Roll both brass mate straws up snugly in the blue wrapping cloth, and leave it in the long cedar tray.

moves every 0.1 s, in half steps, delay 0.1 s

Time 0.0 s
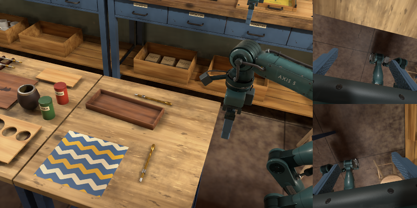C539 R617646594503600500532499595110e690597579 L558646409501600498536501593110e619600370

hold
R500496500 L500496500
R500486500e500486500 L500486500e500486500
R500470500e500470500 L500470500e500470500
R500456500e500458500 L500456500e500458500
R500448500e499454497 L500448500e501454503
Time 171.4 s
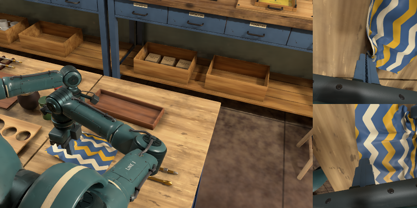C539 R437690417503600501532498595000e499645380 L429702458493598483465481408001e371638426

R496512502
R496510502
R496510502
R496510502
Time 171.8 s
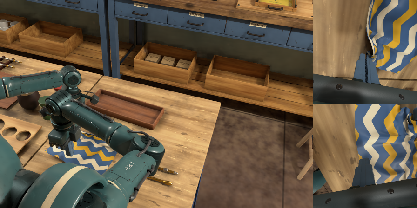C539 R436692417503600501532498595000e498646380 L429702458493598483465481408001e371638426

R496512502
R496512502
R496512502
R497510501
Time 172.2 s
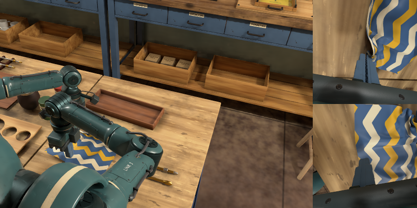C539 R435695418503600501532498595000e497647380 L429702458493598483465481408001e371638426

R497512501
R499512502
R499512502
R499512502
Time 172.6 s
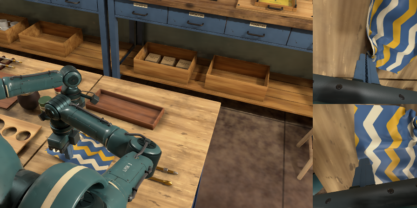C539 R435697418503600501532498595000e496648380 L429702458493598483465481408001e371638426

hold
R502504501
hold
hold
hold
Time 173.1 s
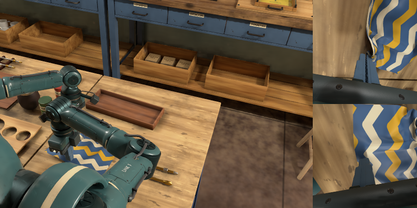C539 R435699418503600501532498595000e496649379 L429702458493598483465481408001e371638426

hold
R500502500
R500504500
R500506500
R500506500
R500506500
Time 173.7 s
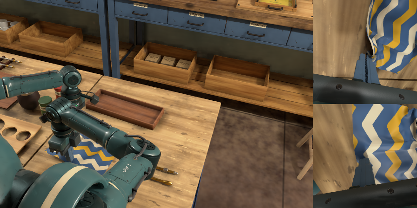C539 R435700418503600501532498595000e496649379 L429702458493598483465481408001e371638426

R498506499
hold
R500504500
R500506500
R499506497
R500504493
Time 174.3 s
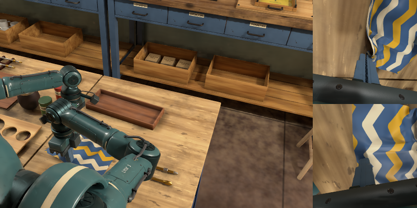C539 R434701418503600501532498595000e496649379 L429702458493598483465481408001e371638426

R501504491
R502506489
R500506488
R501504487
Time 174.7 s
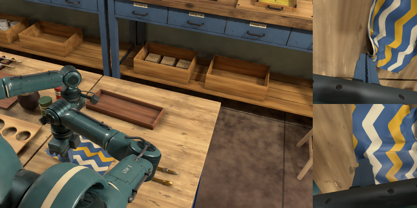C539 R434701417503600501532498595000e496650379 L429702458493598483465481408001e371638426

R500506488
R502506489
R500504488
R501504487
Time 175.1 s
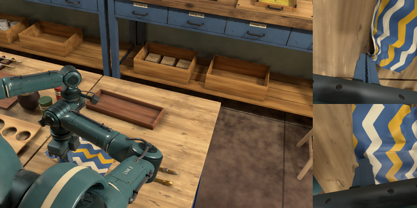C539 R434701415503600501532498595000e497650378 L429702458493598483465481408001e371638426

R500506488
R502506489
R502504489
R503504488
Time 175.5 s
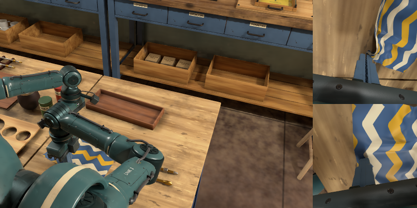C539 R434701413503600501532498595000e498651377 L429702458493598483465481408001e371638426

R500504488
R500506488
R500504488
R502504489
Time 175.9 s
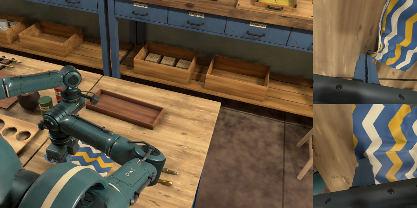C539 R434701411503600501532498595000e499651377 L429702458493598483465481408001e371638426

R500504488
R500506488
R500506488
R500504488
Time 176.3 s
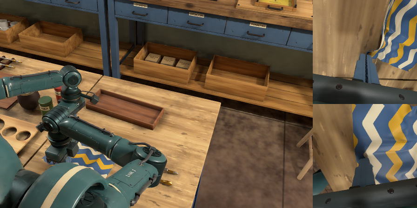C539 R434701409503600501531498595000e500652376 L429702458493598483465481408001e371638426

R500504488
R502506489
R503506488
R501504487
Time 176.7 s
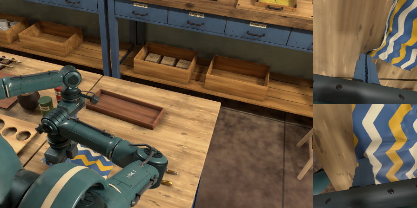C539 R434701407503600501532498595000e500652375 L429702458493598483465481408001e371638426

R501504487
R500506488
R500504488
R500504488
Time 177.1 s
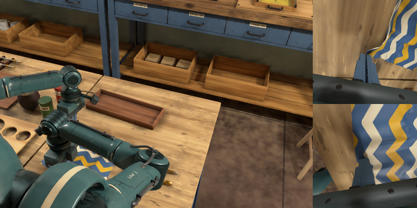C539 R435701405503600501532498595000e501653375 L429702458493598483465481408001e371638426

R502504489
R502506489
R501506491
hold
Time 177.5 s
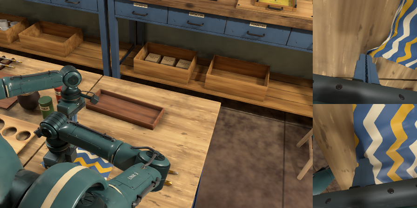C539 R435701403503600501532498595000e502653374 L429702458493598483465481408001e371638426

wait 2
R502506497
R502506494
R502504494
R501506491
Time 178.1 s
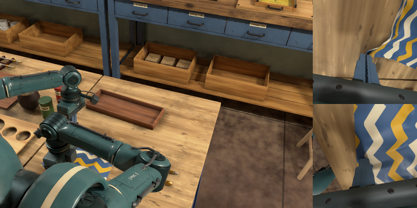C539 R435701403503600501532498595000e502653374 L429702458493598483465481408001e371638426

hold
R501506491
R503506492
R503506492
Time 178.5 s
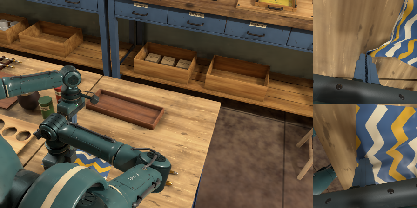C539 R435701401503600501532498595000e503653373 L429702458493598483465481408001e371638426

R501506491
R501506491
R501506491
R501506491
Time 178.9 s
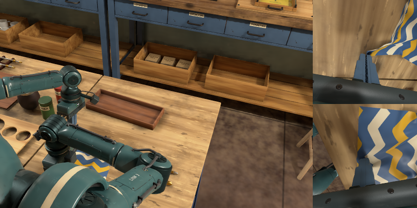C539 R435701400503600501532498595000e503654373 L429702458493598483465481408001e371638426

hold
R501506491
R501506491
R501506491
